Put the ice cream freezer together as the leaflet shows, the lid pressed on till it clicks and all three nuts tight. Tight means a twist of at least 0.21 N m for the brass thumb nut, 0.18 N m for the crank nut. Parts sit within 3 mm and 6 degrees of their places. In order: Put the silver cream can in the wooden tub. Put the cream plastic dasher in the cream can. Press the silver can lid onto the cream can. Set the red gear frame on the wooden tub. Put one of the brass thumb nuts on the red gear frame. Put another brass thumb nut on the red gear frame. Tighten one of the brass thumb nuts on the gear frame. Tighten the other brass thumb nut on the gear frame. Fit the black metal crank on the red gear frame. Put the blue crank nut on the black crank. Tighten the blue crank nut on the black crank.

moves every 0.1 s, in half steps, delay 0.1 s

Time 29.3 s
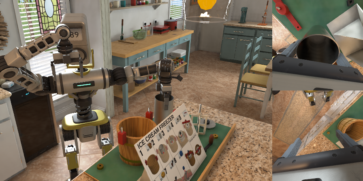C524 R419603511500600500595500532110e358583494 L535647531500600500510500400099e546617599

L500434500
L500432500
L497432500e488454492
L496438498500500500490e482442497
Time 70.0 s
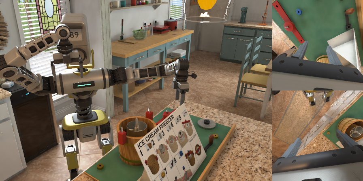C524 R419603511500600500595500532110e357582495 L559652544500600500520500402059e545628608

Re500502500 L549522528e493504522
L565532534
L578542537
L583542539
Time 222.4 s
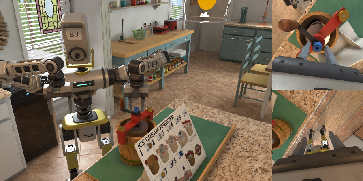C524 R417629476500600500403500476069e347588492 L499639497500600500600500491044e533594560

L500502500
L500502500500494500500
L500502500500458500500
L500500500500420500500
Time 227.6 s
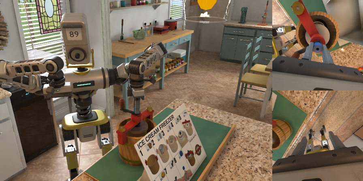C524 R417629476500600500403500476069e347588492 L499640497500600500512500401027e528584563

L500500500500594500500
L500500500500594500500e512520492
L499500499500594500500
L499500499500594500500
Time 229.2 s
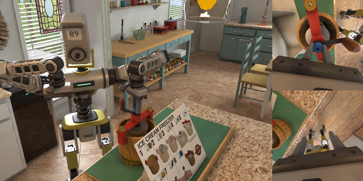C524 R417629476500600500403500476069e347588492 L498640497500600500457500590027e533593560

L500498500500594500500e500498500
L500498500500594500500
L500498500500594500500
L500498500500594500500e497498500
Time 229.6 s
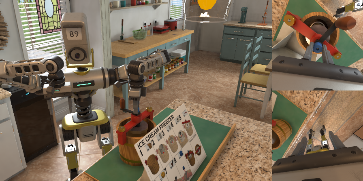C524 R417629476500600500403500476069e347588492 L499640497500600500526500597027e533593560

L500498500500594500500
L500498500500594500500
L500498500500594500500e499494501
L501498499500594500500
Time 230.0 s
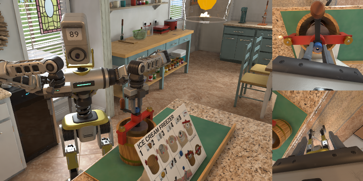C524 R417629476500600500403500476069e347588492 L499640497500600500583500556027e533594560

L501498499500594500500
L501498499500588500500
L500498500500554500500
L500498500500520500500
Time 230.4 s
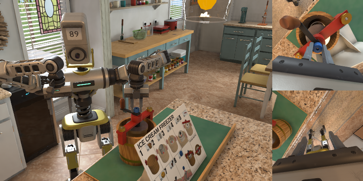C524 R417629476500600500403500476069e347588492 L499640497500600500600500495027e533594560

hold
hold
L501498499500498500517
hold
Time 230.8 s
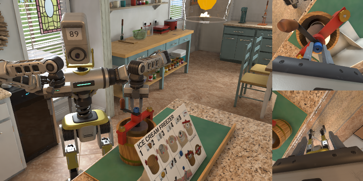C524 R417629476500600500403500476069e347588492 L499640497500600500600500491027e533594560

hold
L499500501
hold
hold
L500500500500494500500
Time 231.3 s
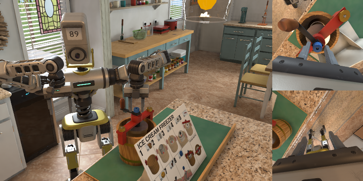C524 R417629476500600500403500476069e347588492 L499640497500600500600500492044e533594560

L500500500500460500500e499498499
L500500500500420500500
L500500500500402500500
L500500500500400500500e493486504
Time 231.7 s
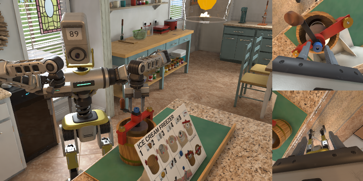C524 R417629476500600500403500476069e347588492 L499640497500600500598500522044e533593560

L500500500500400500500
L500500500500400500500
L500500500500400500500
L500500500500400500500e491486505
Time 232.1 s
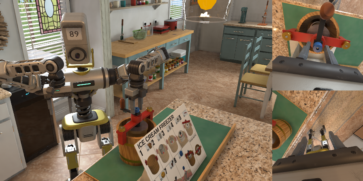C524 R417629476500600500403500476069e347588492 L499640497500600500564500577044e531589561

L500500500500400500500
L500500500500400500500
L499500501500402500500e490482506
L499500501500402500500e499498501
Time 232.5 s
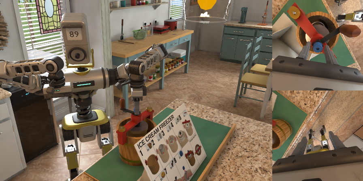C524 R417629476500600500403500476069e347588492 L499640497500600501484500599044e528585562

L500500500500400500500e500500500
L501500499500400500500e500500500
L500500500500400500500e499498501
L500500500500400500500e503502500
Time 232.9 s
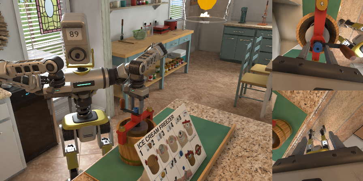C524 R417629476500600500403500476069e347588492 L498640497500600501421499562044e528584563

L500498500499400499500e501500501
L500500500500400500500e499496501
L500500500500400500500e500500500
L499500499500400500500e500500500
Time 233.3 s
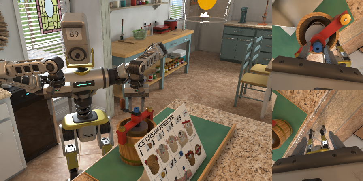C524 R417629476500600500403500476069e347588492 L498640497500600500400500491044e528584563

L500502500500400500500e500502500
L500500500500400500500e500500500
L500500500500400500500e501502499
L500500500500400500500e497496500
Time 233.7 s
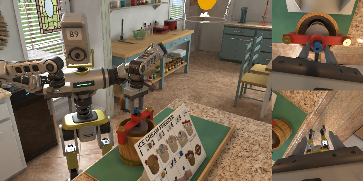C524 R417630476500600500403500476069e347588492 L498640497500600500427500432044e528584563

L500500500500400500500e500500500
L500498500500400500500e499498501
L501500501500400500500e501504499
L501500499500400500500e499500499
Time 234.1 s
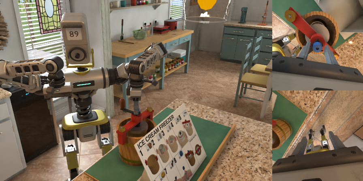C524 R417629476500600500403500476069e347588492 L498640497500600500503500400044e528584563

L500502500500400500500
L500500500500406500500
L500498500500442500500e491490502
L500498500500480500500
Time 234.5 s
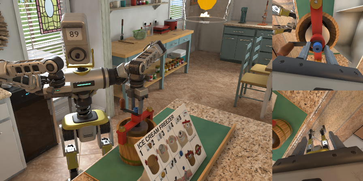C524 R417629476500600500403500476069e347588492 L499640497500600500569499428044e526581564

hold
L500500500500500500495
L500500500
hold
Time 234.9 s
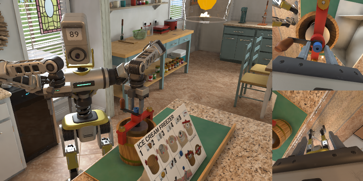C524 R417629476500600500403500476069e347588492 L499640497500600500576500435042e526581564

L500500500500500500495
L500500500
L500500500500502500495
hold
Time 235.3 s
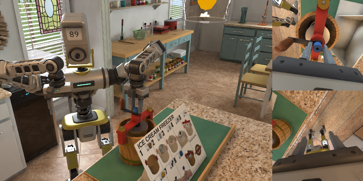C524 R417629476500600500403500476069e347588492 L499640497500600500576500435034e526581564

L500500500500500500495
hold
L501500499500500500495
L501500499500506500500
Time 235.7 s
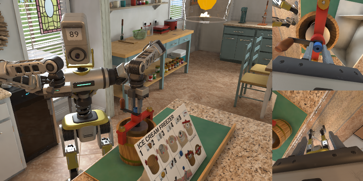C524 R417629476500600500403500476069e347588492 L499640497500600500575500434027e526581564

L501500499500538500495
L500500500500574500500
L500500500500592500500e516522494
L500500500500594500504
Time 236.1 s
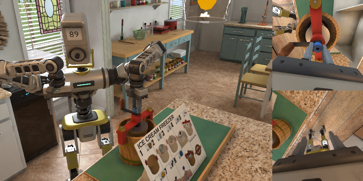C524 R417629476500600500403500476069e347588492 L499640497500600500554500416027e527583564

L500500500500594500500
L500500500500594500500e513520494
L500500500500594500500
L500500500500594500500
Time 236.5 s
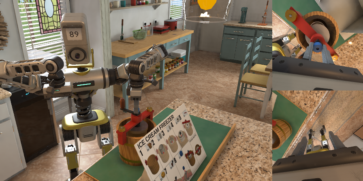C524 R417629476500600500403500476069e347588492 L498640497500600500486500401027e530587562

L500500500500594500500e509518492
L500500500500594500500
L500500500500594500500
L500500500500592500500e507518493
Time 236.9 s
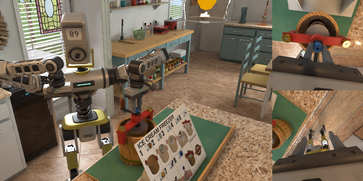C524 R417629476500600500403500476069e347588492 L498640497500600500431500428027e532591561

L500500500500592500500
L500500500500594500500e499500499
L500500500500594500500
L499500499500594500500
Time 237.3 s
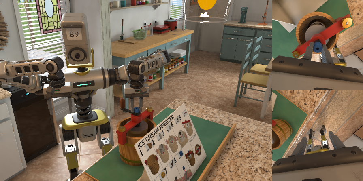C524 R417629476500600500403500476069e347588492 L498640497500600500400500498027e533593560

L499500499500594500500e499498499
L499500499500594500500
L499500499500594500500
L499500499500594500500e497498500
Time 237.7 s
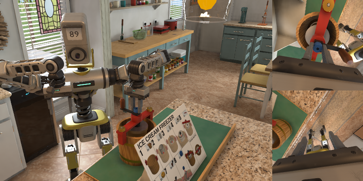C524 R417629476500600500403500476069e347588492 L498640497500600500417500556027e533593560

L499500499500594500500
L499500499500594500500
L499498499500594500500e500498500
L500498500500594500500
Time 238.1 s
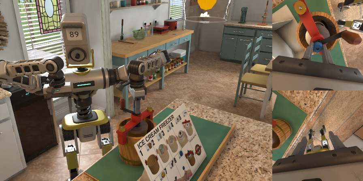C524 R417629476500600500403500476069e347588492 L499640497500600500482500598027e533593560

L500498500500594500500e499494501
L500498500500594500500
L500498500500594500500
L500498500500594500500e499498501
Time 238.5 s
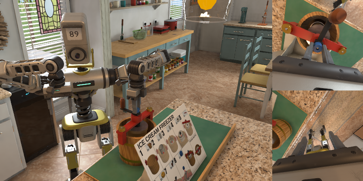C524 R417629476500600500403500476069e347588492 L499640497500600500550500586027e533593560

L500498500500594500500
L500500500500594500500
L500498500500594500500
L500498500500588500500
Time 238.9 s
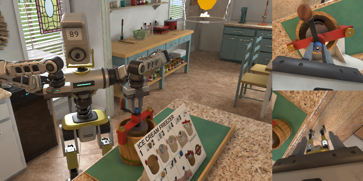C524 R417629476500600500403500476069e347588492 L499640497500600500594500533027e533593560

L500498500500554500500
L500498500500520500500
hold
hold
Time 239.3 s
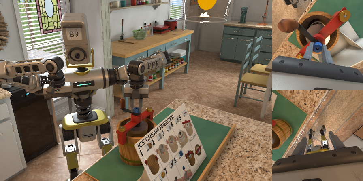C524 R417629476500600500403500476069e347588492 L499640497500600500600500491027e533595560

L500498500500500500517
hold
hold
hold
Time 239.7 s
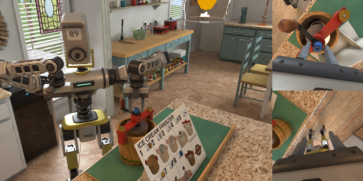C524 R417629476500600500403500476069e347588492 L499640497500600500600500491044e533595560

hold
L500502500
L500502500500492500500
L500502500500458500500
L500500500500420500500
L500500500500404500500
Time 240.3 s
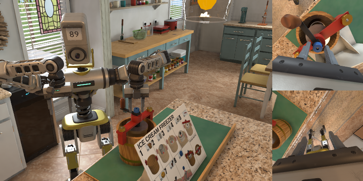C524 R417629476500600500403500476069e347588492 L499640497500600500600500504044e533594560

L500500500500400500500
L501500501500400500500e493484504
L499500501500400500500
L499500501500400500500
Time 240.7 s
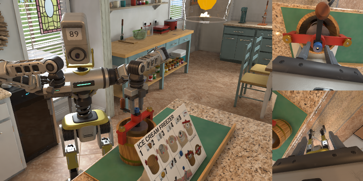C524 R417629476500600500403500476069e347588492 L499640497500600500564500577044e531590561

L500500500500400500500e490484506
L500500500500400500500
L500500500500400500500
L500498500500400500500e491486505
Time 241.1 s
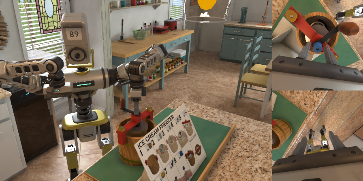C524 R417629476500600500403500476069e347588492 L498640497500600501494499600044e529586562

L500500500500400500500e501502501
L501500499500400500500e503502500
L501500499500400500500e503502500
L500500500499400499500
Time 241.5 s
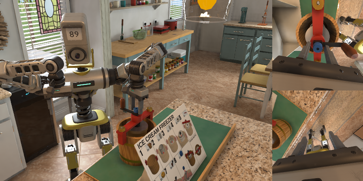C524 R417629476500600500403500476069e347588492 L499640497500600501427499569044e528584563

L499500501500400500500e501500501
L497498500500400500500e503502500
L501500499500400500500e503506497
L501500499500400500500e499500501
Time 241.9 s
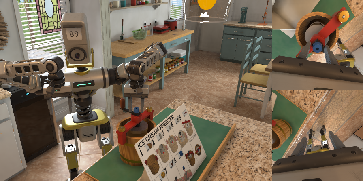C524 R417629476500600500403500476069e347588492 L498640497500600500400500500044e528584563

L500500500500400500500e503504500
L499500501500400500500
L500502500500400500500e499498501
L500500500500400500500e500502500
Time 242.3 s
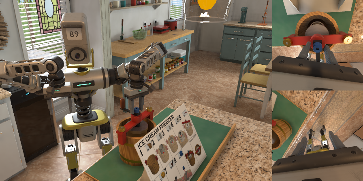C524 R417629476500600500403500476069e347588492 L498640497499600500421499439044e528584563

L500500500500400500500e503504497
L500498500500400500500e501500499
L500500500500400500500e501502499
L500500500500400500500e499500499
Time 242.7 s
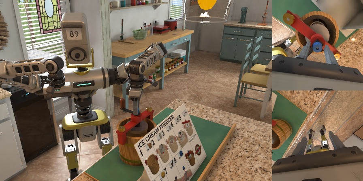C524 R417629476500600500403500476069e347588492 L498640497500600499494499400044e528584563

L500500500500400500500
L500500500500400500500e486482505
L500500500500408500500
L500500500500442500500
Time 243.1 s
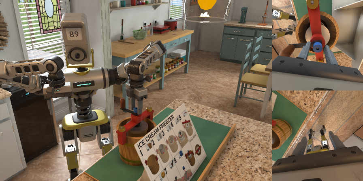C524 R417629476500600500403500476069e347588492 L499640497500600499563499422044e526582564

hold
hold
L500500500501500501495
hold
